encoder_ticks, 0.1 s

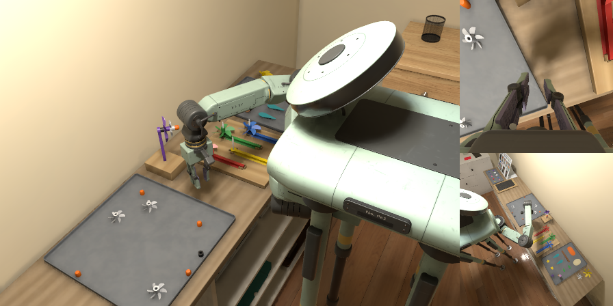R joints 72 108 -69 132 -63 92 -93, 548 -6 106, 0 -1 -100, -40 -92 0, 28. Torso joints 619. Base. Camera -98 742 1041, 44 -62 -65, -84 -54 -5
2872,3279,1258,3552,1329,3098,993,28,619,0,0,2048

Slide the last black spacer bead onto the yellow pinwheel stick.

2813,3290,1267,3604,1349,3069,1090,28,618,0,0,2048
